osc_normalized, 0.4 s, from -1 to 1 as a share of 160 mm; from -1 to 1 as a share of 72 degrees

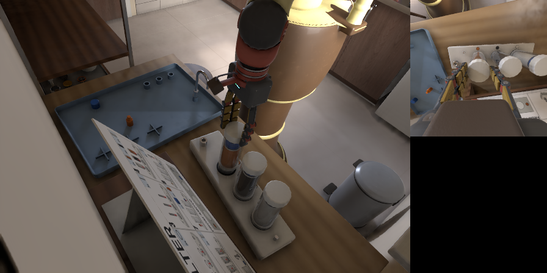R 515 288 213, -1 1 -100, 12 99 1, 57. Base. Camera 873 583 720, -42 -48 -77, -81 58 8

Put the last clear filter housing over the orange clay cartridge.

[-0.001, -0.002, -0.062, -0.003, 0.000, 0.292, 0.31, 0.000, 0.000, 0.000]
